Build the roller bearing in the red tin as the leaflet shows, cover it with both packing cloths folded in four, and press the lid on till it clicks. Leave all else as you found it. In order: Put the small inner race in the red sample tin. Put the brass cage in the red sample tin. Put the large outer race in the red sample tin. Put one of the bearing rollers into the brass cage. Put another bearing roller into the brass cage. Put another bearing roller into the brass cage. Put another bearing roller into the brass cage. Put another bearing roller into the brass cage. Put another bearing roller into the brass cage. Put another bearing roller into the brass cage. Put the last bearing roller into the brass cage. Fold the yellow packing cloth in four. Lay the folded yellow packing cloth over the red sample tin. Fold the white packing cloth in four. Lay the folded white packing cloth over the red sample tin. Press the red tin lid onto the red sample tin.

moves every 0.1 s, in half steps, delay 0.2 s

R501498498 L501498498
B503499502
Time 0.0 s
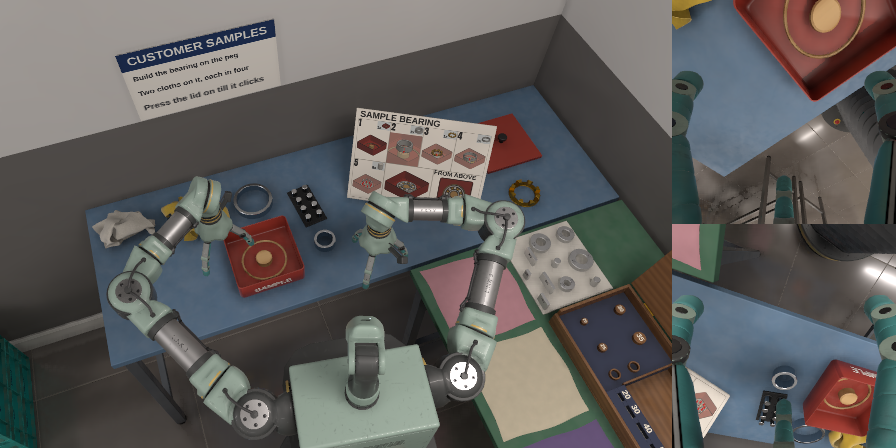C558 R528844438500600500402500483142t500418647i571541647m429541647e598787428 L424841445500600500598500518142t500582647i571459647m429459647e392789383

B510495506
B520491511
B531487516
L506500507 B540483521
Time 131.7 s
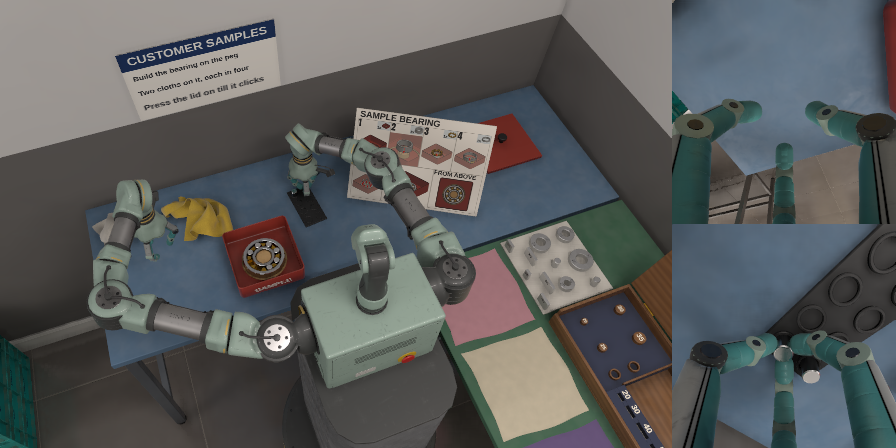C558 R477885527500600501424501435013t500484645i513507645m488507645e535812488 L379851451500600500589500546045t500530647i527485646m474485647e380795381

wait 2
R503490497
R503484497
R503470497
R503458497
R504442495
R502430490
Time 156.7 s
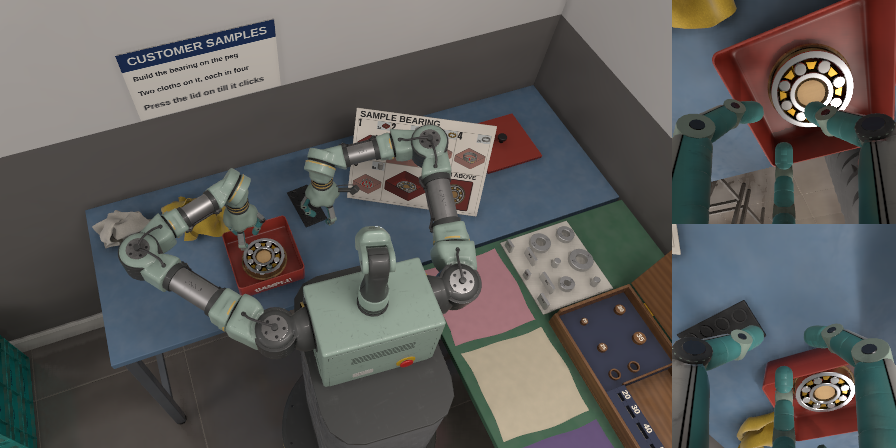C558 R494858484501600501449501414042t500471647i525514647m475514647e562788488 L439858465500600500587500550043t500529647i526485646m475485647e389800413

B495503440
B495503435
B494503429
R503498499 B493503424
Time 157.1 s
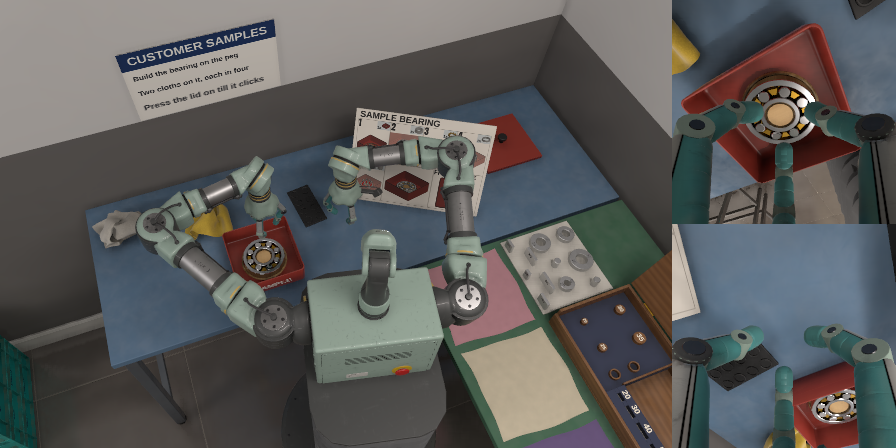C558 R511858485501600501436501423042t500471647i525514647m475514647e578788478 L453858475500600500593500536043t500529647i526485646m475485647e396800431

B493504421
B493504418
B493504415
B492504412
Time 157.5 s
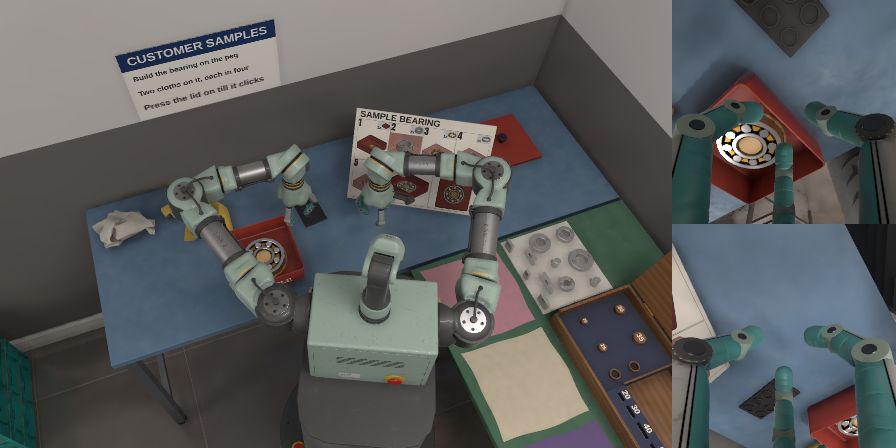C558 R538858482501600500419501441042t500471647i525514647m475514647e603788457 L479858486500600500599500512043t500529647i526485646m475485647e414800459

B492505411
B492505410
B492505409
B492504409
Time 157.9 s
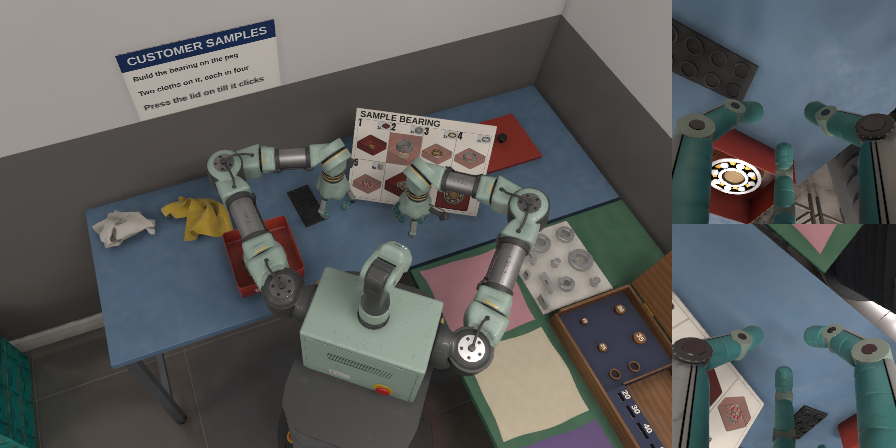C558 R560858473501600500409501460042t500471647i525514647m475514647e616788438 L504858490500600499599500490043t500529647i526485646m475485647e431800476

B492504410
B493504412
B493505414
B493505417
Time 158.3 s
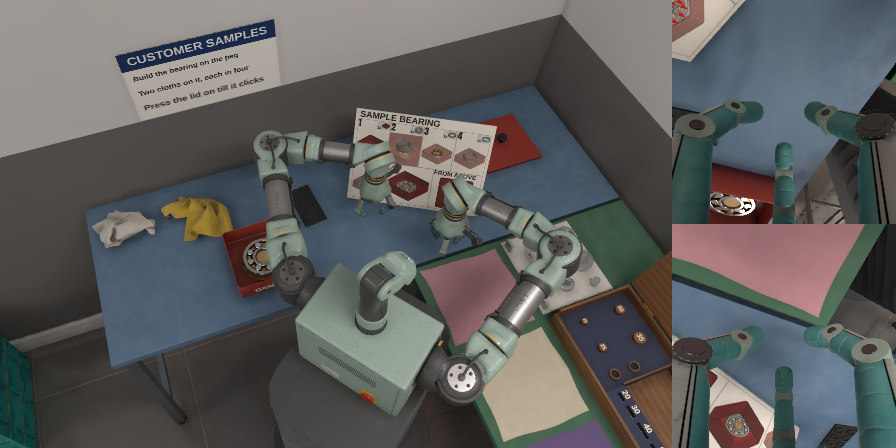C558 R583858457501600500401501484042t500471647i525514647m475514647e628788409 L532858488500600499594500465043t500529647i526485646m475485647e459800492

B493504420
B493503424
B494503428
B494503433
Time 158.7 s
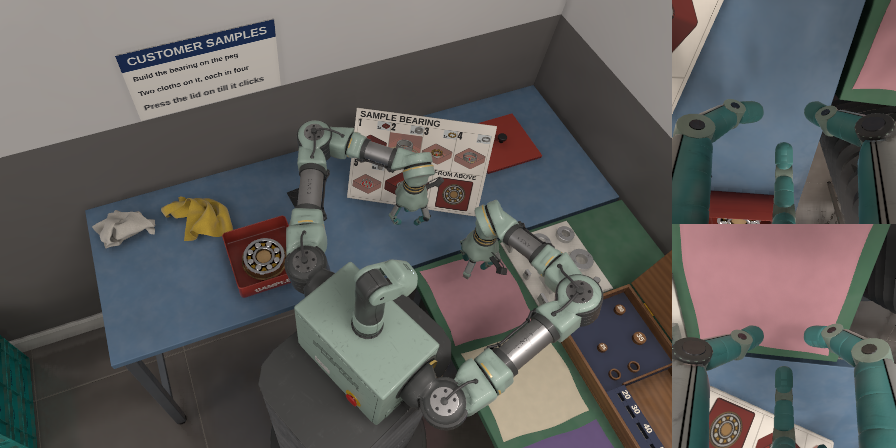C558 R599858438501600500400501507042t500471647i525514647m475514647e632788380 L557858480500600499583500444043t500529647i526485646m475485647e487800501

B495503438
B495503444
B495503450
B496502456
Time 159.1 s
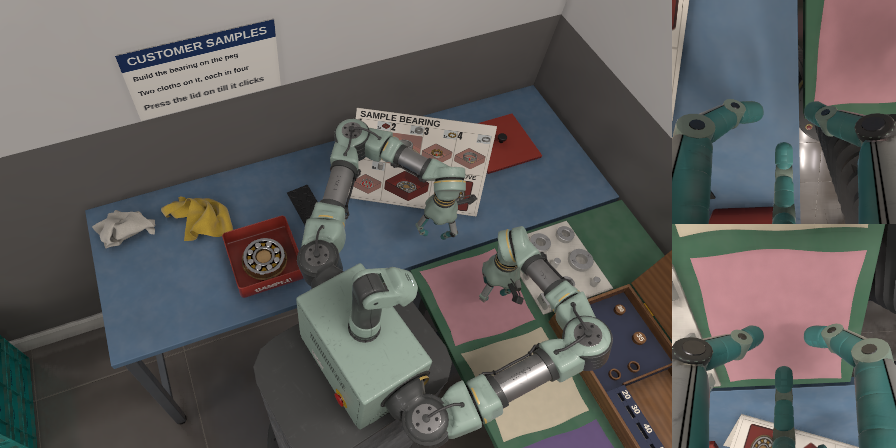C558 R610858418501600500404501528042t500471647i525514647m475514647e629788352 L578858467500600500570500428043t500529647i526485646m475485647e517800503

B497502463
B497501470
B498501477
B499501484
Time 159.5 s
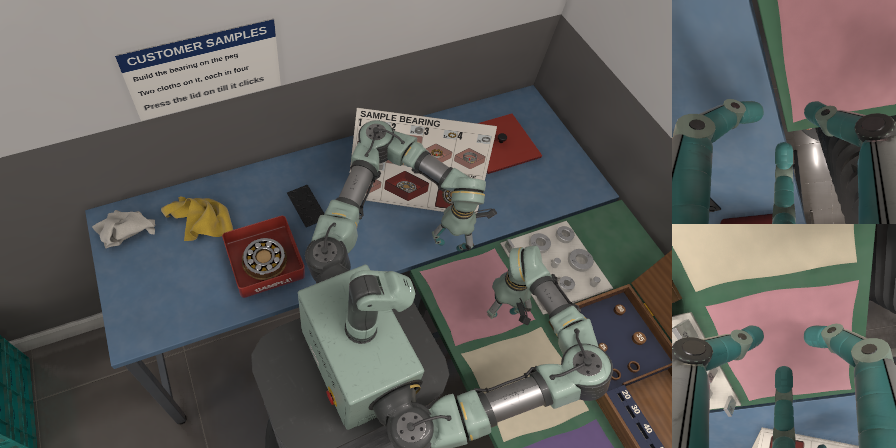C558 R614858407501600499408501538042t500471647i525514647m475514647e626788339 L587858460500600500562500421043t500529647i526485646m475485647e530800501

B499501492
hold
hold
hold
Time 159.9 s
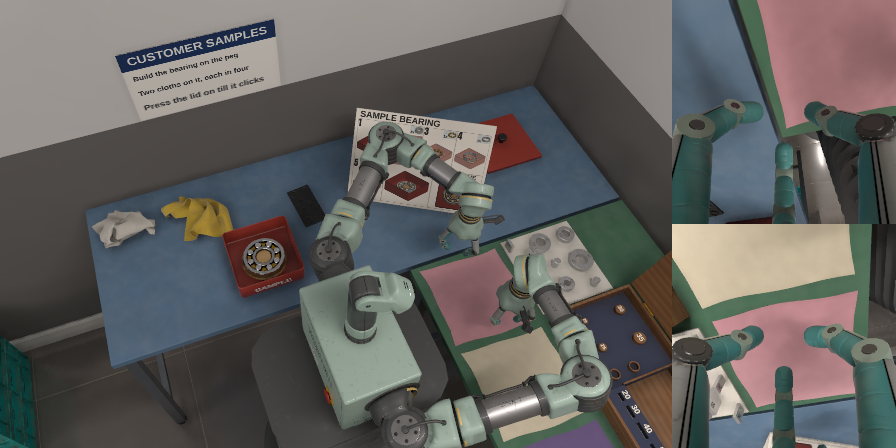C558 R614858404501600499409501541042t500471647i525514647m475514647e624788335 L589858457500600500559500419043t500529647i526485646m475485647e534800501

hold
R499500497500498500500 L499498497500498500500
R499500497500494500500 L499500497
R499504497500488500500 L500502500502494501500
R501506498500484500500i501500500 L502504501502490501500
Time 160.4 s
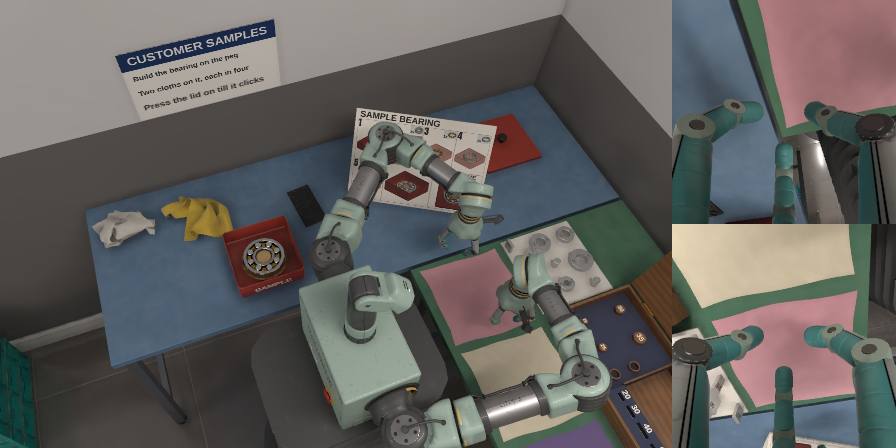C558 R614858404501600499408501540042t500471647i525514647m475514647e624789336 L589858457500600499560500420043t500529647i526485646m475485647e534800501

R501510496497478501500 L502506501503486499500
R501512496497472501500t500499500i501501500m499501500 L504510501503484499500t500501500m499500500
R500516496497466501500 L504512501503482499500
R499518497497462501500i501501500 L506516502502478501500i501499500m499499500
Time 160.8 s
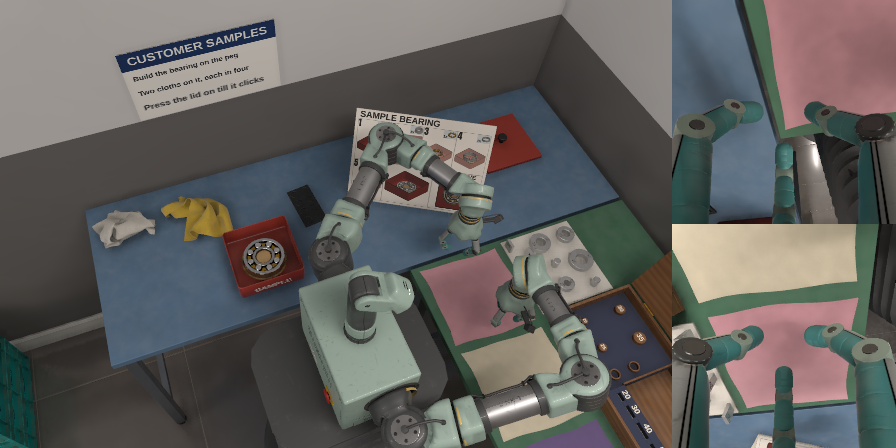C558 R615860404500600498405501531042t500471647i526514647m475514647e624789336 L590860458500600500564501423043t500529647i526485646m475485647e534800501

R501520496497458501500 L506518502504474500500
R501522496496458500500t500499500m499500500 L507520505504472500500t500501500m499499500
R501522496497458501500 L509520505504470500500
R501520496497458501500t500499500i501500500 L509522505504470500500t500501500i501499500
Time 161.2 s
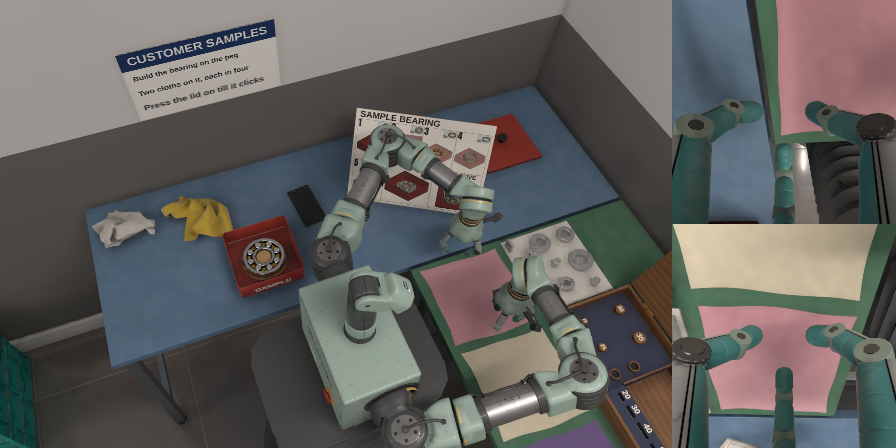C558 R615863404500600497400500509045t500470647i526515647m474515647e624790337 L591863459500600502574502432045t500530647i526485646m474485647e535802500

R501520496497458501500m499501500 L509522503504468500500
R501520496496456500500t500499500 L508522503504468500500t500501500i501499500m499499500
R501522496496456500500 L507522505504468500500
R501522496497458501500t500499500i501501500m499500500 L508524507504470500500t500502500i501500500m499499500
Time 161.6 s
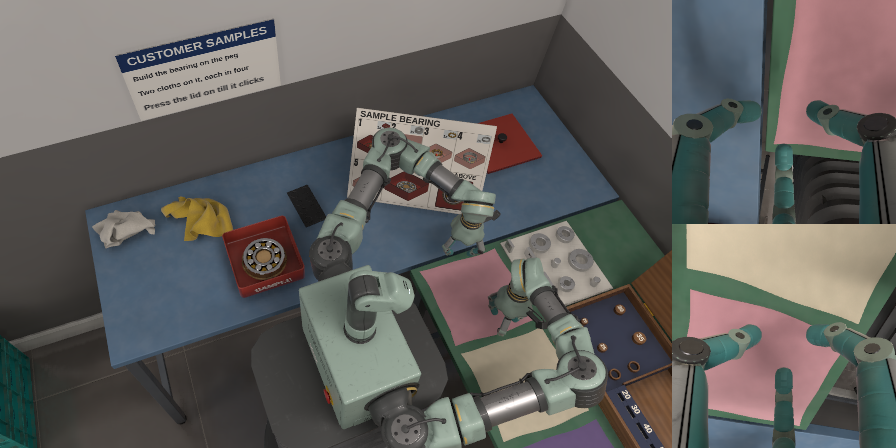C558 R615867404500600495401500485046t500469647i527516647m473516647e624791338 L592867460499600504584503447047t500531647i527484647m473484647e537805500

R501522496497458501500m499500500 L508522507504468500500i501500500
R501520498497458501500t500499500 L507522505504468500500m499500500
R501520496496458500500 L506520502504468500500i501499500
R501518496497458501500t500499500i501500500m499501500 L506520502504470500500i501499500m499500500
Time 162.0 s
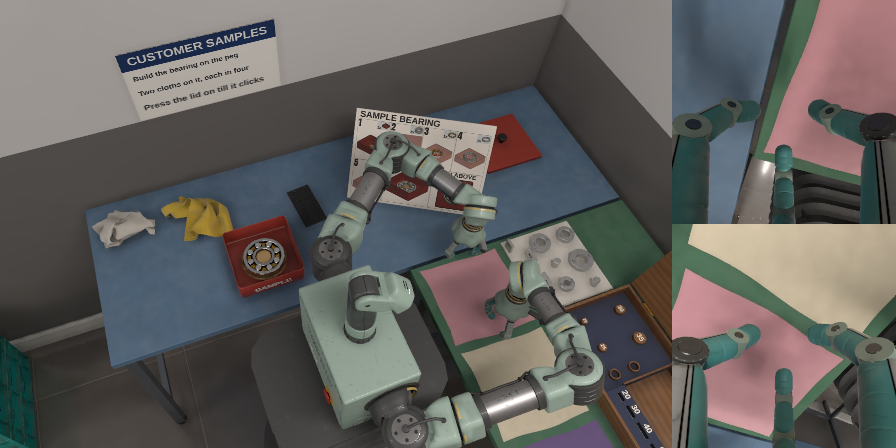C558 R616871403501600493408498461048t500468647i528516647m472516647e624792340 L594871462498600506593504463050t500533647i528484647m472483647e538808499

R501516496497458501500 L506522502504474500500
R501516498497458501500t500499500i501501500 L506528502504478500500
R501516498496456500500 L504536501
R499518497497458501500 L501542503502492501500
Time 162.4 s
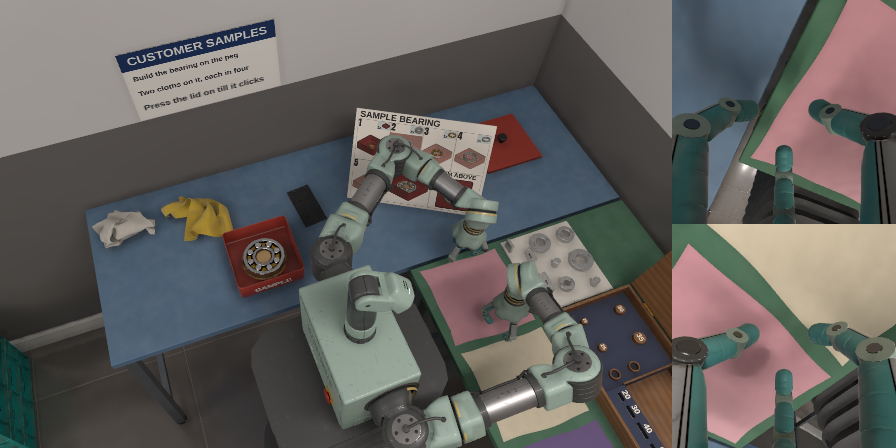C558 R616875403503600491422496437051t500467647i529516647m471517647e624793342 L595876462497600508598505481051t500533647i529483647m471483647e540811498

R501528496498470499500 L500542500
R502542494 L500536500
R501548496 L499530497
R500544496 L499524497
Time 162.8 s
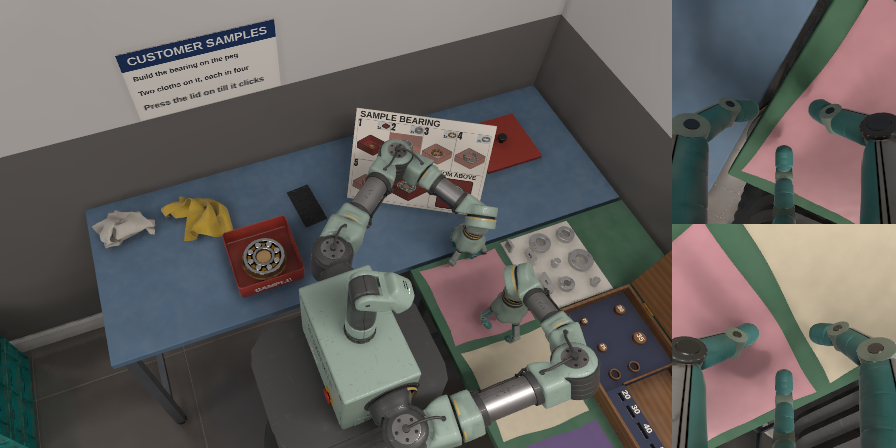C558 R617879403504599490435495424051t500466647i529517647m471517647e623794343 L595882463496600509599505484051t500533647i529483647m471483647e540815498

R499532497 L497516497
R497522497 L499510497
hold
hold
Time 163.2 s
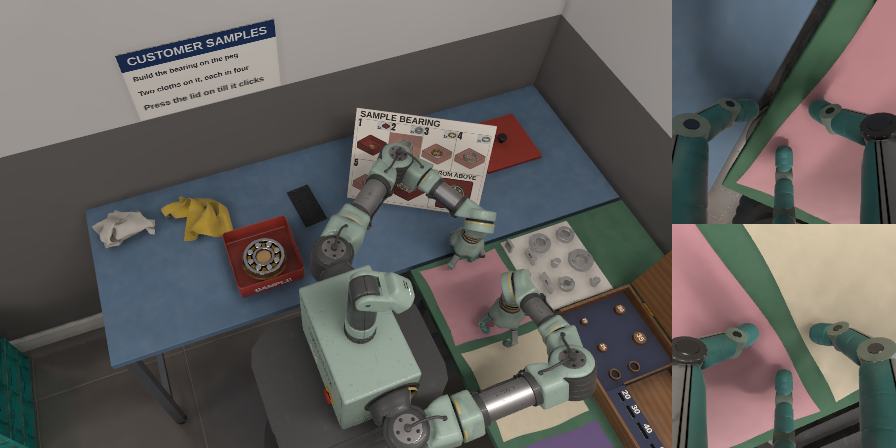C558 R617886403504599490436495423051t500466647i529517647m471517647e624799344 L595887463496600509599505484051t500533647i529483647m471483647e541818498

R499500497
hold
hold
hold
L499498497
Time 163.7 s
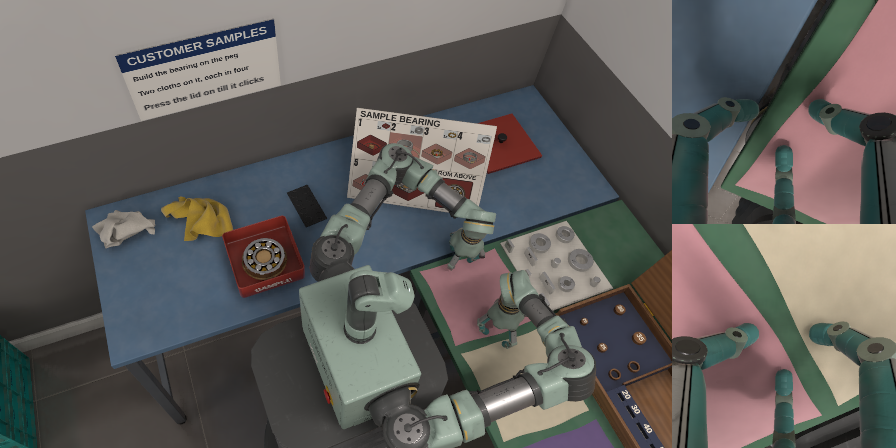C558 R617887403505599490436495423051t500466647i529517647m471517647e624800345 L595887463496600509599505484051t500533647i529483647m471483647e541818497

R499500497 L499500497
R499502497 L499502497
R499504497 L498504499
R499506497 L498504499
Rm499500500 L498506499t500501500
hold
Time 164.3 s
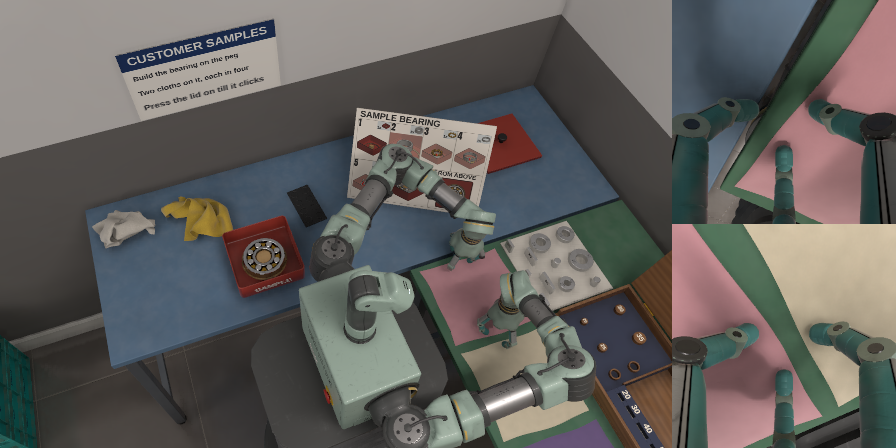C558 R617888403504599490436495423051t500466647i529517647m471517647e624801345 L595888463496600509599505484051t500533647i529483647m471483647e541818497

R501502498 L498504499
Lm499500500
L498502499
R499504497t500503499i496497499m502498500 Lt500498499i497502499m503502499
Rt500508498i489494497m509494498 L499502497t500492498i490506497m510506497
R498502499t500515496i482489493m517489494 Lt500485495i482511493m518511493
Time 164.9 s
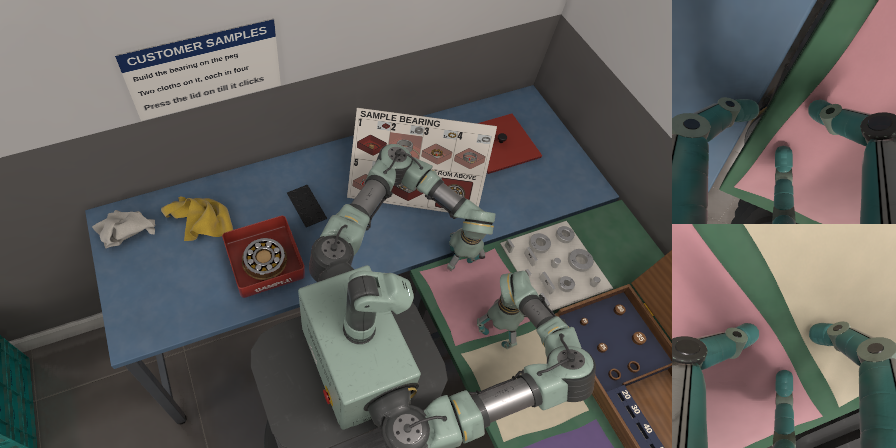C558 R617888403504599490436495423051t500466647i529517647m471517646e624801345 L596888463497600509599505484051t500533646i529483647m471483646e540819497

Rt500521492i475486487m526484488 L498502495t500479492i476514488m525514488
R500500500500500500500t500519492i479488488m523487488 Lt500481493i480512489m521512489
R498500499t500492504i511506506m490506506 L498498493t500489497i488507495m512507495
R496500500t500487507i515509509m486509509 L500498494t500513507i513492510m487492510
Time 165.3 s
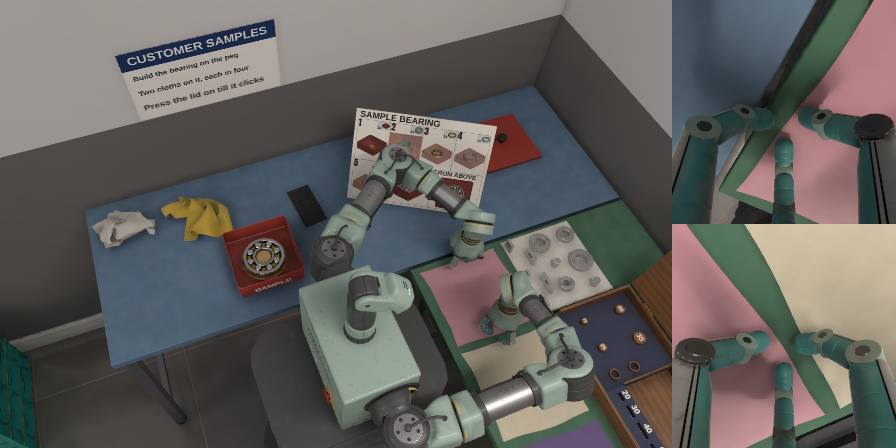C558 R617889403504599490436495423007t500485641i508505638m491505638e624801345 L596889463496600509599505484008t500515640i509495638m491495638e541819497

R496502500i514509508m487508508 L500502494t500514508i515490510m485490510
R496504500t500497502i501501502m499501502 L500504496t500510505i512492507m488492507
R497506501t500505499i490494497m508495498 L501506496t500504503
Rt500512496i481489492m515491493 Lt500542503i499500500m498499502
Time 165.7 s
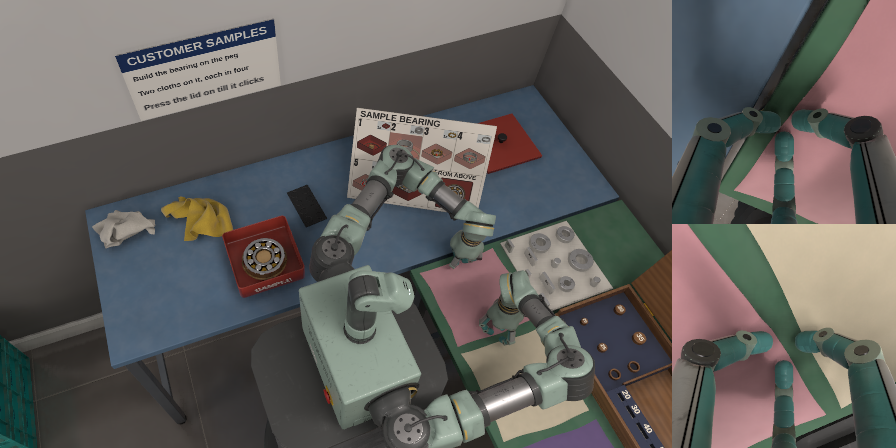C558 R617888403504599490436495424026t500479645i519511645m483510644e624801345 L596889462496600509599505484021t500518644i517491645m485492644e541819497

R497504501t500514494i480488489m519488490 L500504494t500538503
R497502501t500515493i482490489m518490489 Lt500527503i497502501m499500503
Rt500509496i488494493m512494493 L505504493t500508502i497502501
R500500500t500510496i486494492m514494492 Lt500495502i496502500m502501501
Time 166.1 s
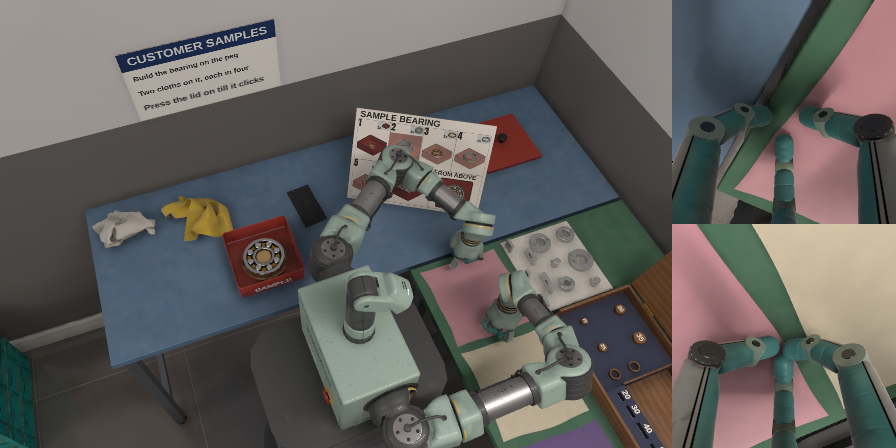C558 R616889404504599490436495423000t500490641i505502640m494502640e624802346 L595888462496600509599505485032t500533645i518490646m485492645e541819497

R500502500i485493491m515493491 L505502493t500492502i496502500
R498504499t500510495i485493490 Lt500491502i495503500m503503501
R498506499t500511494i484492489m516492489 Lt500490501
R498504499 L496504494t500491500i496503500m504504500
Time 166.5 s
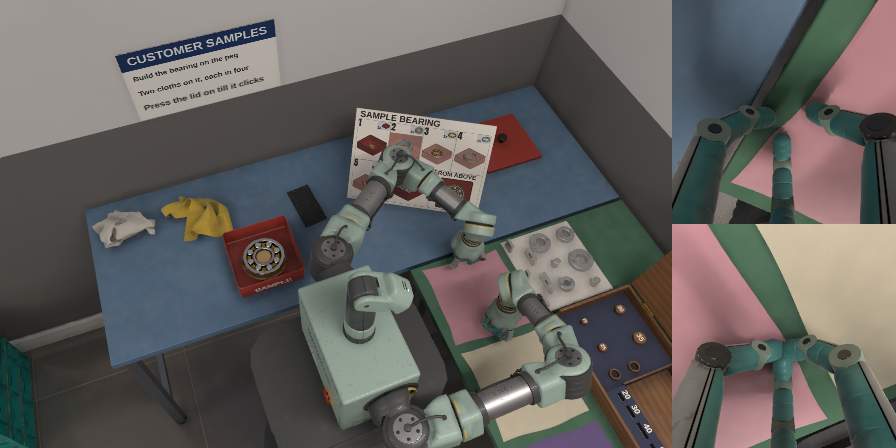C558 R616889404504599490436495423000t500492641i505502641m494502641e623802346 L596888461497600509599504485025t500528646i514492647m487491647e542819497

R497502501t500510495 L494504493t500491496i489506494m511508494
L494504493t500483492i479512486m521513486
Lt500479489i474515480m526515480
R496502500m517491489 L498500495i478511484m522511484
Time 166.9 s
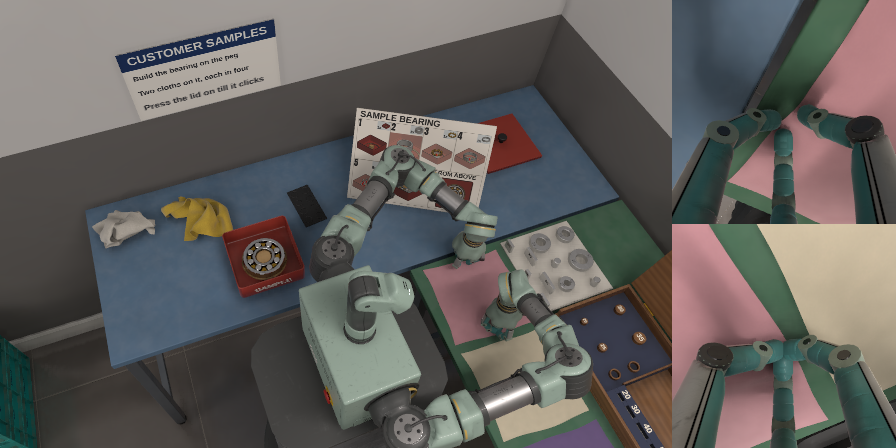C558 R616889405504599490436495424000t500493641i505502641m494502641e623802347 L597888461497600509599504484006t500519645i506497645m494497645e542819496

Rt500510494i483491488 L499500497t500490495
L499502497i478509484
Rt500511494m517491488 Lt500489494i477509484
L498502499
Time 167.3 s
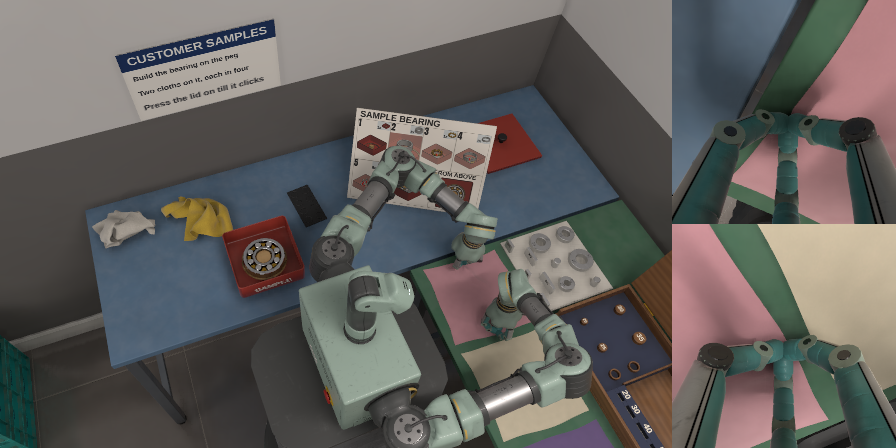C558 R616889405504599490436495424000t500493642i505502641m495502642e623802347 L596889460496600509599505484000t500511642i505501643m495502643e543819496

Lm522509484
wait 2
R496500500 L498498499
R496496500501498503500 L498494499500502500500t500489494
R496492499t500506497i489494493m511494493 L497492501t500493497i485505490m515505490
R497490497t500496502i502502501m498502501 L496490505t500501502i500497499m501497499
R498490493t500481504i518511505m483511505 L495490507t500514504i517486503m483487503
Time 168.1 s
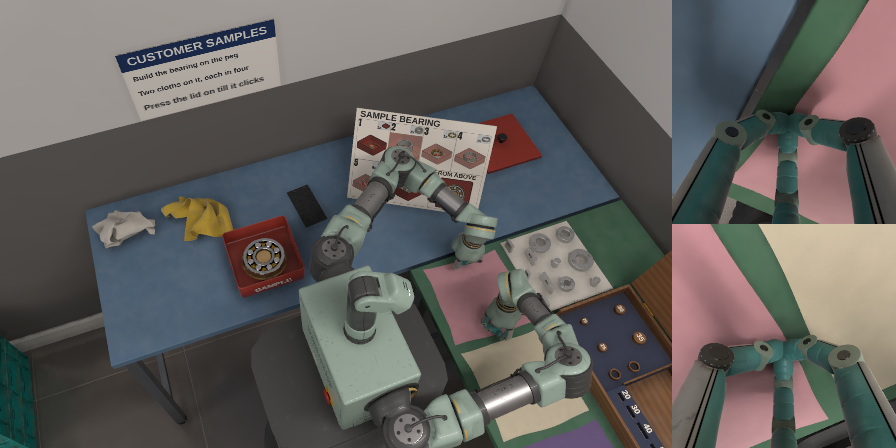C558 R616889405504599490436495423000t500492642i505502642m495502642e623802347 L596889460496600509599505484000t500512642i505501644m495501644e542819496

R499492491t500490503i511507504m489507504 L495494509t500507504i511490503m490490503
R500496489t500486502i515509503m485509503 L495496509t500512502i515489502m485489502
Rt500482501i515509501m484509501 L495500509t500516500i516490501m484490501
R500500494i514508501m485509501 L495502507t500520499i515491500m485491500
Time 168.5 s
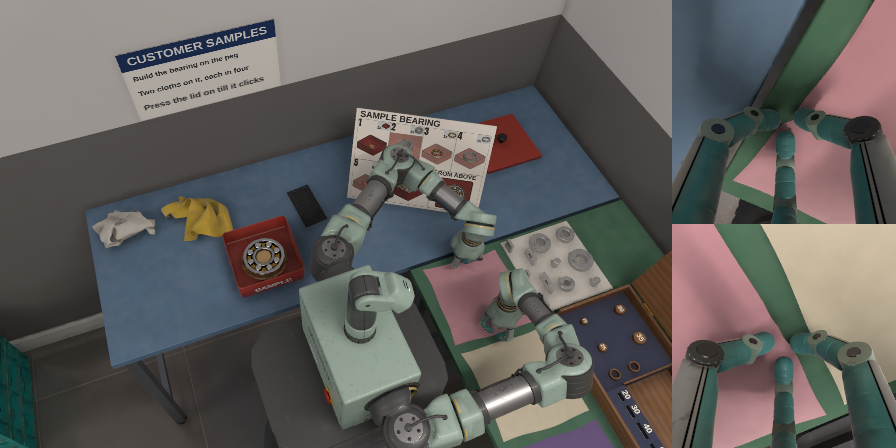C558 R616888405503600491436495423023t500479646i517509646m483509646e624801346 L596888462496600509598505483022t500520647i516491646m484492646e541818497

R500502496t500486500m487508500 L499504504t500518499
Rt500491500m490506500 Lt500513500m492495501
R499504497m491505500 Lm492495501
Rm492505501 Li498501500m498498501
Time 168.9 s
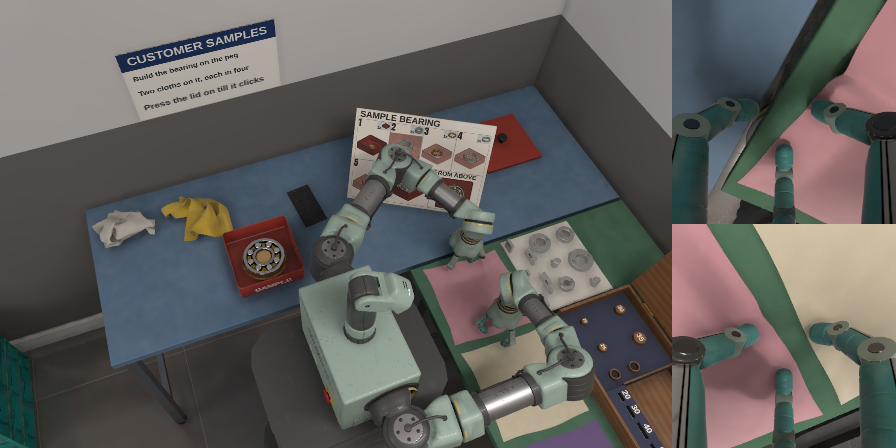C558 R616888404503600491436495423055t500463646i531518647m470517646e624801345 L595888463497600509599505483055t500539645i531482646m473485645e540818498

Rt500500501i495498499m501500501 Lt500495500i491505498m506503499
R498502499t500505499i490495497m507496499 Lt500487498i483510494m515509495
Rt500509498i486492495m513493497 Lt500480496i478513491m522513491
Rt500509498 L497502497t500498501i508495502m491495502
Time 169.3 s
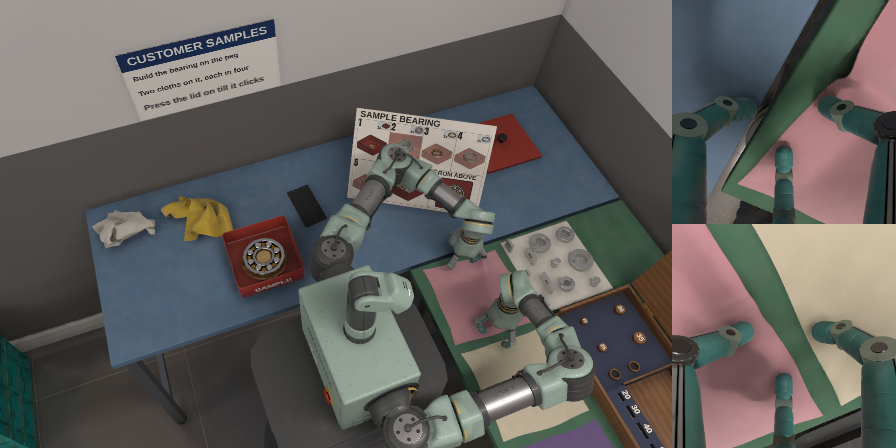C558 R616888404503600491436495423056t500462646i530517647m469518645e624801345 L596888463497600509599505484052t500541645i527484646m474485645e540819498

R497502497t500505499i496497499m506496499 L497502497t500506503
R497496497t500503500i499500501m501499501 L499496497t500511505
R499496497t500503501i500500502 Lt500512504m490494502
Rm501499501 Lt500512503m492495502
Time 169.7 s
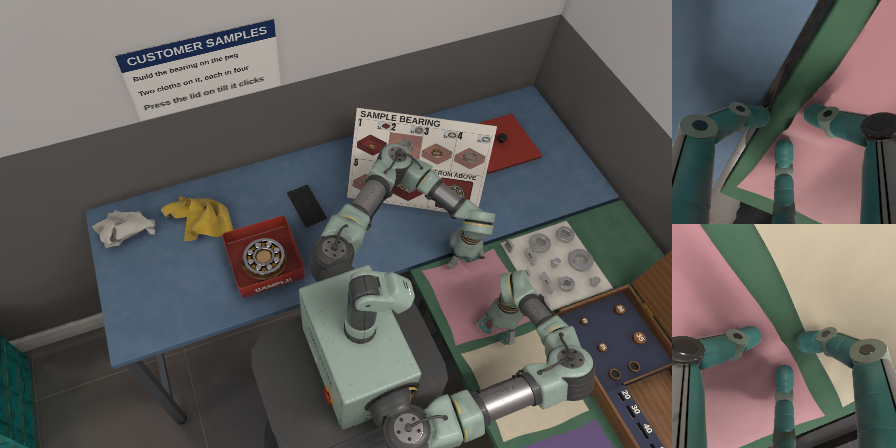C558 R616888404503600491436495423035t500469644i519511643m480512643e624802345 L595888463497600509599505484044t500530644i528484646m475486645e540819498

Rt500503500i498499500m502499500 Lt500512502m493496502
Rt500504500i497498500m503498500 Lt500512502
Rt500493501i512507502m490506502 Lt500512502m494497502
Rt500488502i515508503m487507503 Lt500512502
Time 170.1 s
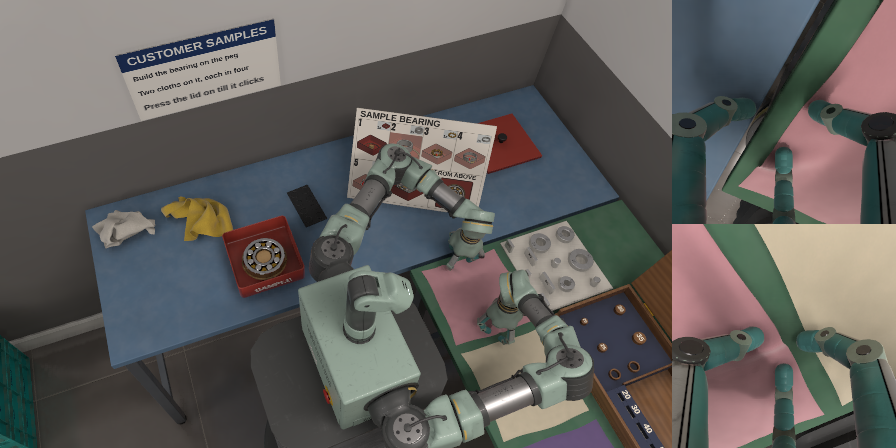C558 R616888404503600491436495423032t500472645i518511644m480512644e624802345 L595888464497600509599505484054t500533646i532481646m470482646e540818498

Rt500486502 Lm494497501
Rt500489501m492505501 Lm493497501
Rt500492501m493504501
Rm493504501
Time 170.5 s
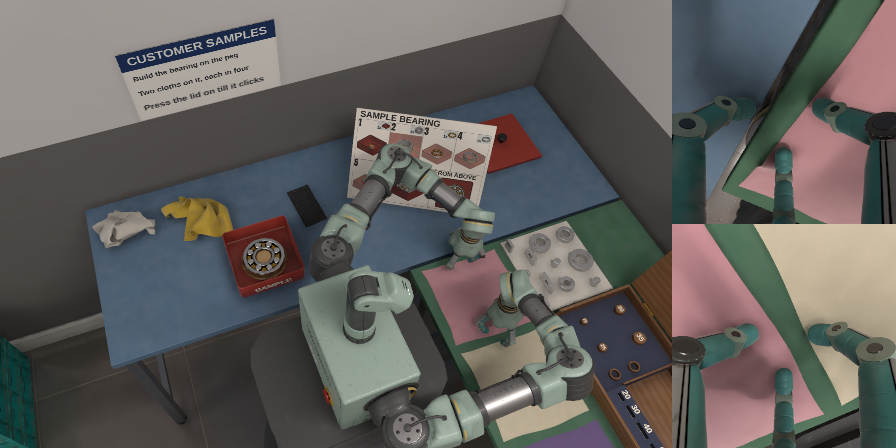C558 R616888404503600491436495423053t500463646i531517647m472516646e624801345 L595888464497600509599505484058t500537647i532481646m469482646e540818498

hold
Rt500496501m495503501
hold
Rt500497501
Rm496503501
Rt500498501
hold
Lm493497501
R499504497
Rt500498500m497502501 Lt500509501m493497502
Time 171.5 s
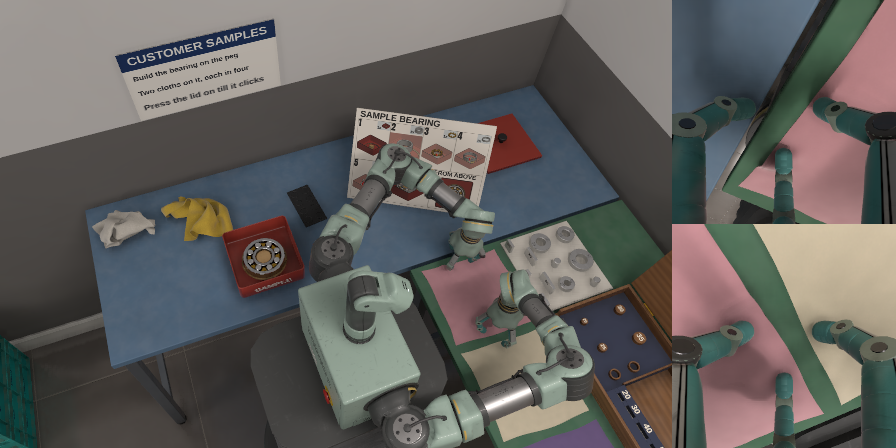C558 R616888404503600491436495423059t500462647i532518647m467519646e624801345 L595888464497600509599505484059t500538647i532481646m468481646e540818498

R499506497m497501501 L500504496
Lt500508501
R499504497500500500500t500499500
Rt500502500i496498499m501499500 Lt500504501m493498501
R499506497t500507499i490494497m509494498 Lt500503501
Rt500513497i484491495m515491496 L500504496
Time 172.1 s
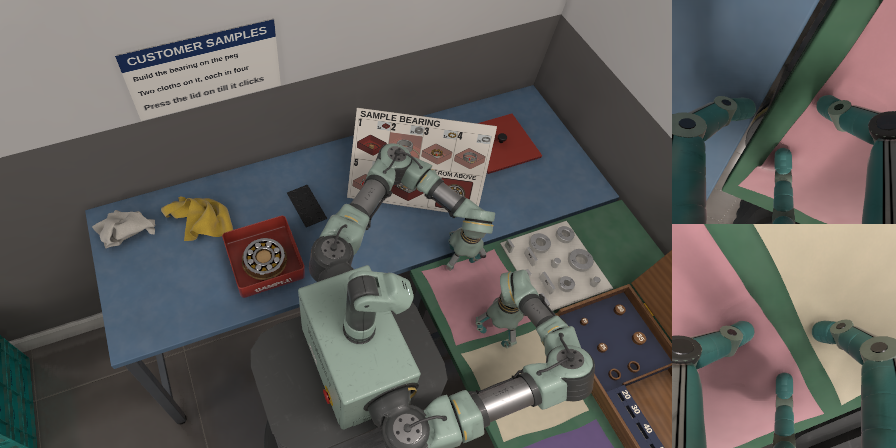C558 R616888404503600491436495423058t500462647i532518647m468519646e624801345 L595888464497600509599505484061t500541647i532481646m468481647e540818498

Rt500513497i485492495m516490495 Lt500502500
Rt500509498i493496498m508495498 Lt500501500m493499501
Rt500494502i511507504m491505503 Lt500501500
Rt500489503i515509505m487507505 Lt500500501
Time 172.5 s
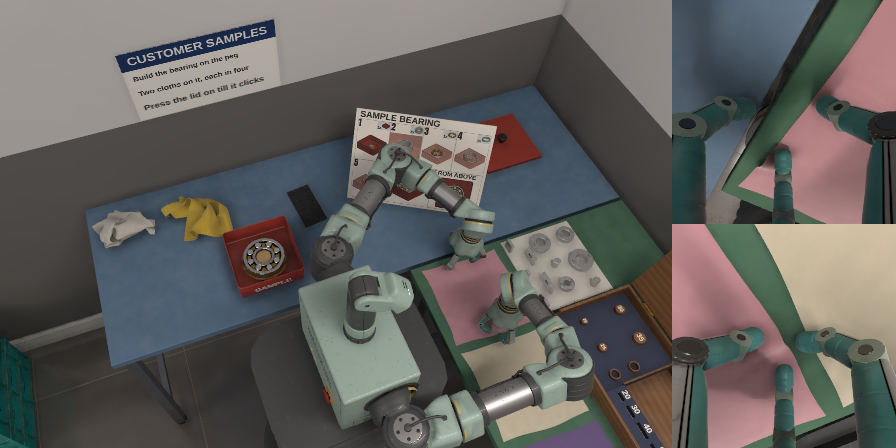C558 R616889404503600491436496423028t500473644i516509642m482511642e624802345 L596888464497600509599505483060t500540647i532481646m468480647e540818498

R499498497500500500500t500488503m489506503 L499496497500500500500
Rt500488503i506503501m491505502 Lt500499500m493500501
Rt500490502i502501500m491505502 L499498497t500499500
Rt500491502m492505502 Lt500498500
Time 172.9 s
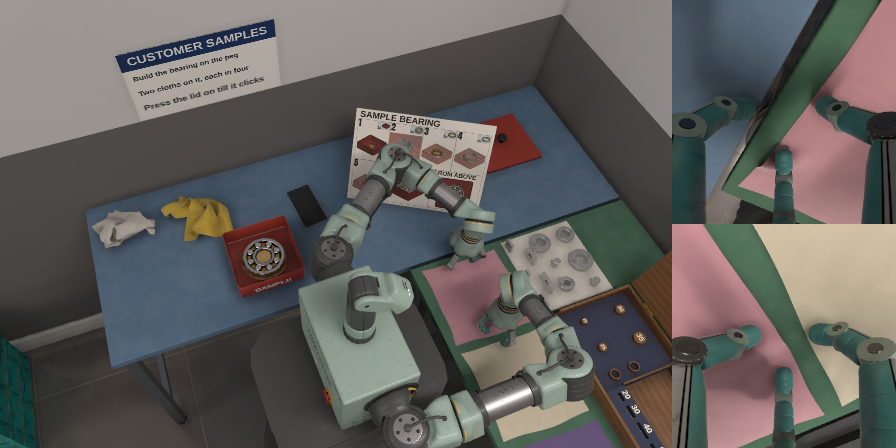C558 R616888404504600491436496423048t500467646i530517647m474515645e624801345 L596887463497600509598505483061t500540647i532481646m466481647e540818498

Rm493504502 Lm498500500
Rt500492502m493504502 Lt500498499m499500500
Rm492504502
Rt500493501 Lm500500501
R500500500m492505502 L499494497m501500500
R498496499t500491501i502501500m490506502 L499490497502500501500t500501500i501500500
R498490499m489506501 L501486498m501500500
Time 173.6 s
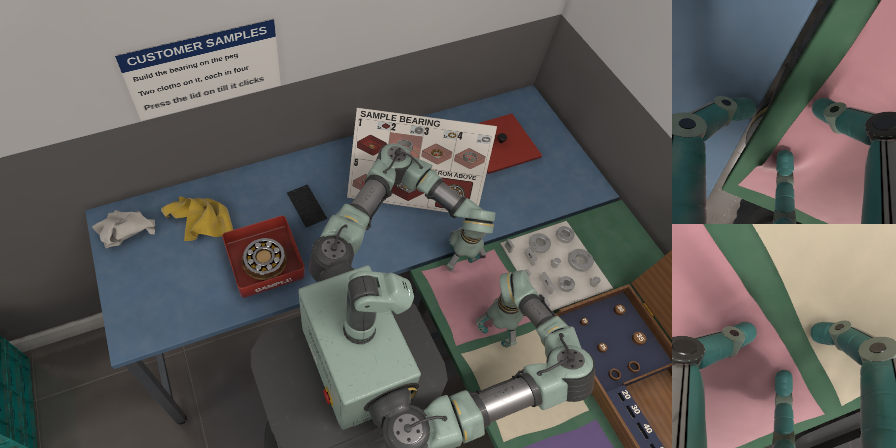C558 R616888404504600491436496423054t500463647i531518647m471517646e624801345 L595887463497600508598505483060t500537646i532481646m465481647e540818498

R497486497t500491500i504502500m488507500 L498482499t500505500i505498500m498498499
R498486493t500495499i507504500m486508499 L497484501t500508500i507496500m496496499
R502488488t500499499m496503499 L494488504t500504500i504498500m498498499
R503492486t500494499i512507499m495503499 L493494506t500510500i509495500m492495500
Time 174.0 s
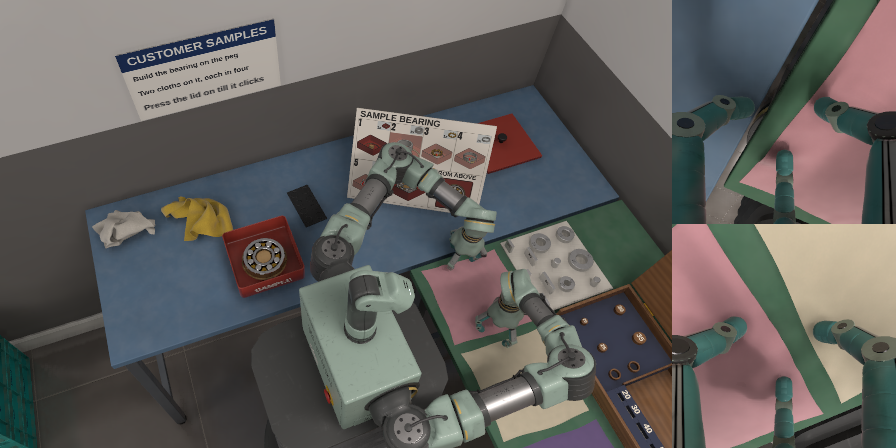C558 R616887404503600491436495423071t500454648i533519647m460523647e624801345 L596886464496600509598505483064t500540646i534481646m464480647e541817498

R504494484t500497500i507504500m500500499 L495496509t500504500i504497500m496498500
R504498482t500489500i512507500m493504500 L495498509t500511500i510494500m490494500
R503498482t500497500i504502500m498501500 L494500511t500503500i503498500m497498500
R502502484t500490500i509505500m492505501 L493502508t500510500i509495500m491495500
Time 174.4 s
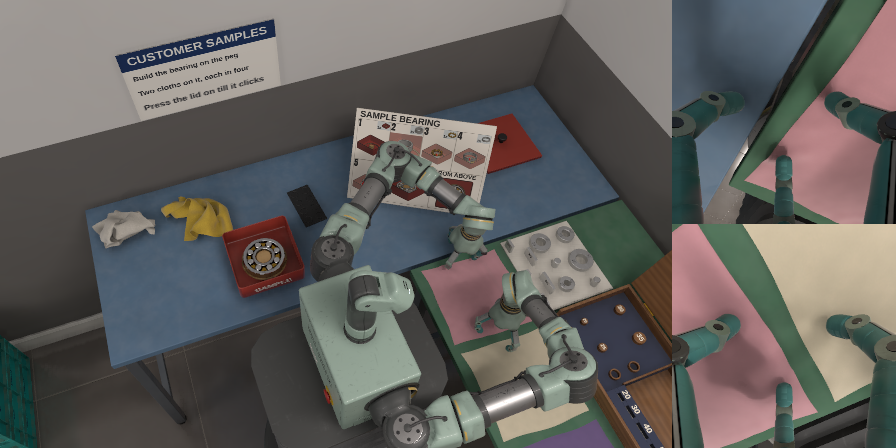C558 R617886402503600491436495423089t500447647i545526647m454527646e624799343 L595885465496600509598505483083t500549646i543475647m457475646e539816498

R500502487t500484500i514508500m487507500 L494504504t500516500i514492500m486492500
R501504492t500483500i515509500m485508500 L496504500t500521500i518489500m482490500
R500506496t500488499 L498506499
Lt500507500
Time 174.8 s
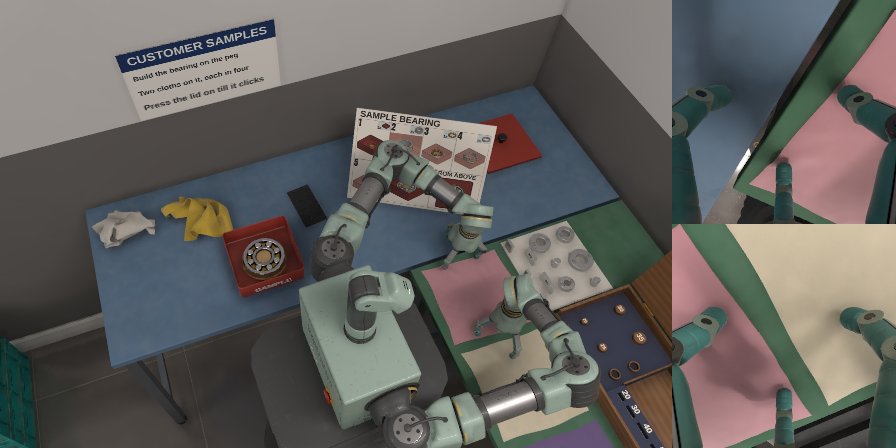C558 R618886400504600491436495423121t500430647i559534647m441534647e625800341 L594886467496600509598505483117t500567647i557467647m443467647e538817499

R499504497m498501500 L499502497
Li501500500
L499498497
hold
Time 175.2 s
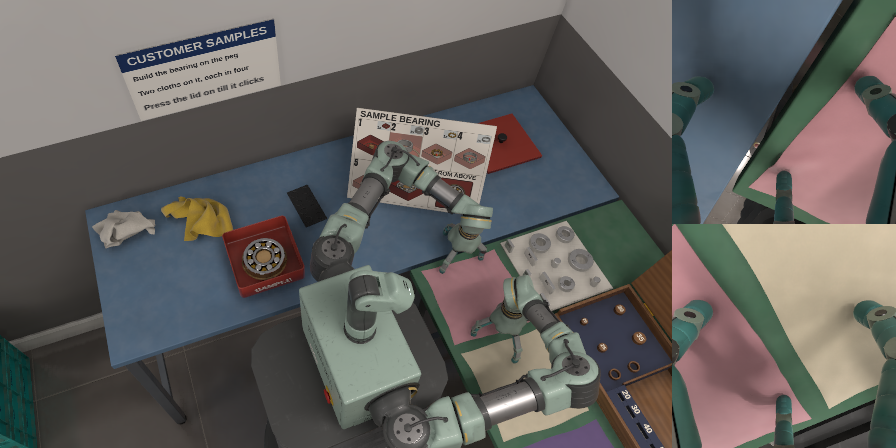C558 R618887400503600491436495423131t500426646i563537647m436537647e625800341 L594887467496600509598505483132t500574647i564463647m436463647e538817499

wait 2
R499500497 L499500497
R499504497 L499504497
R499506497 L498506499
R500508496 L498506499
L498508499
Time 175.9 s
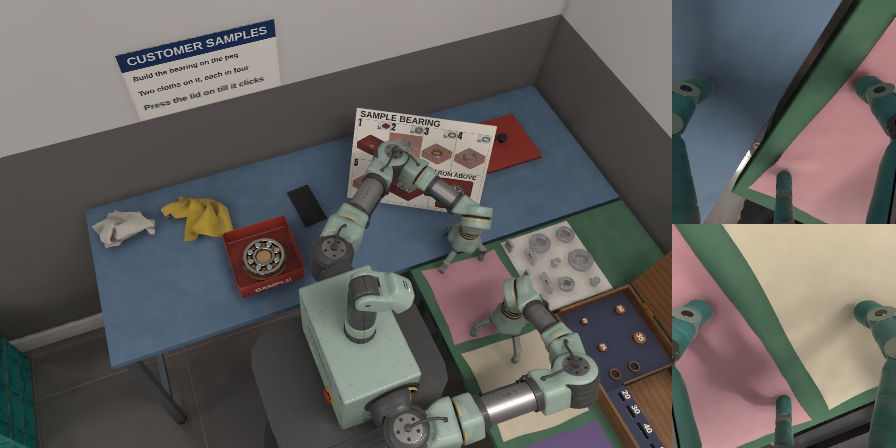C558 R618888400503600491436495423132t500425646i563537647m436537647e625801341 L594887467496600509598505483132t500574647i564463647m436463647e538818499

R499506497t500501501
R497504497 L498506499
Rm500501500
Rt500501500
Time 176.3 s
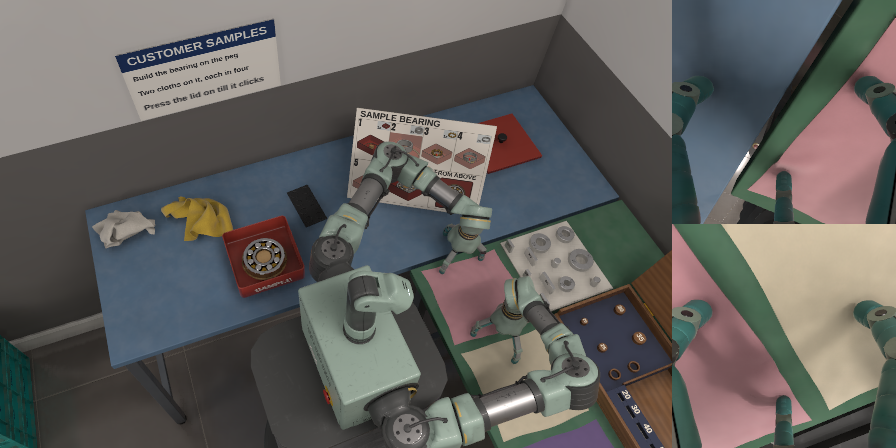C558 R618888400503600492436495423132t500425646i563537647m436537647e625801341 L594888467497600509598504483132t500574647i564463647m436463646e537818499

R499506497
L496504499
hold
R498504495t500501500
Lm499500501
Rm500499500
hold
Rt500502501
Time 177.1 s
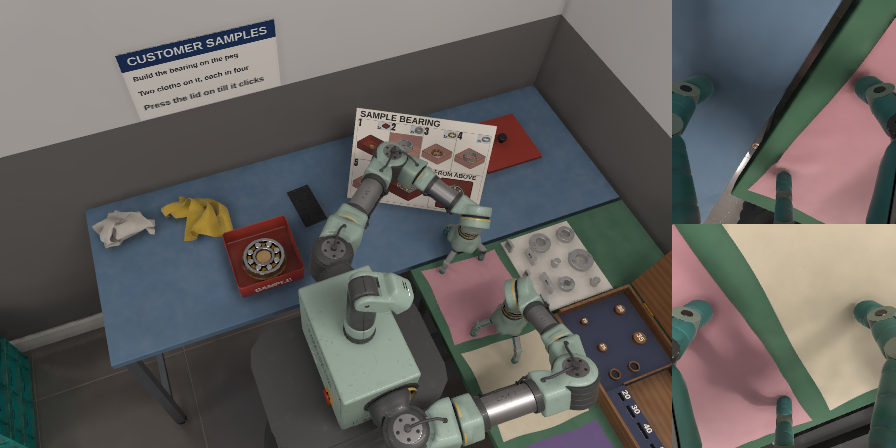C558 R618888400503600492436496423132t500426646i563537647m436537646e625801340 L594888467497600508598504483132t500574647i564463647m436463647e537818499

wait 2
Rm501500501 Lt500500499m499499499
hold
R497506497t500504501i496498501m506497502 L499506497t500496501i495503501m503502501
R496506499t500511502i487493503m515491503 Lt500486503i483510503m515509503
Rt500521502i474485502m528484502 L498504495t500475503i470517502m530517503
